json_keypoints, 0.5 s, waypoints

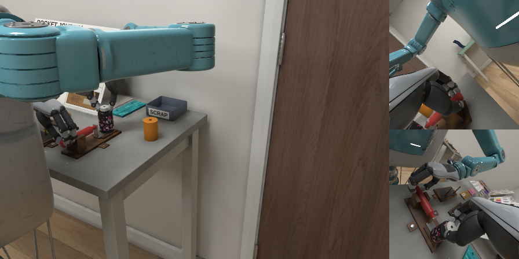R 458 2 893, 0 0 -100, -32 95 0, 19, tips 16 30 124, 23 64 125, 6 64 125. L 305 5 850, 0 -40 -92, 1 92 -40, 18, tips 15 -31 124, 23 -63 126, 6 -64 125. Base. Camera -216 -665 1277, 78 43 -45, 49 -87 1
{"right": {"points": [457.9, 1.1, 1013.1, 464.6, -17.0, 893.0, 451.9, 20.1, 893.1], "thumb": [15.6, 29.9, 123.9], "index": [23.4, 63.9, 124.6], "middle": [6.2, 64.2, 125.1]}, "left": {"points": [305.0, 53.0, 960.2, 305.0, 22.7, 842.6, 304.7, -11.7, 857.4], "thumb": [14.9, -30.8, 124.0], "index": [23.4, -63.0, 125.6], "middle": [6.3, -63.7, 125.4]}, "base": [0.0, 0.0, 0.000]}

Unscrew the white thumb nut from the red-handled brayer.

{"right": {"points": [457.6, 1.7, 1012.4, 469.7, 0.3, 892.4, 445.6, 4.4, 892.4], "thumb": [14.8, 45.9, 118.9], "index": [23.2, 58.0, 122.6], "middle": [6.0, 54.6, 121.8]}, "left": {"points": [305.0, 53.3, 959.9, 305.0, 16.1, 845.3, 304.8, -4.6, 854.2], "thumb": [15.3, -40.6, 121.2], "index": [23.0, -54.9, 122.7], "middle": [6.1, -61.6, 124.5]}}
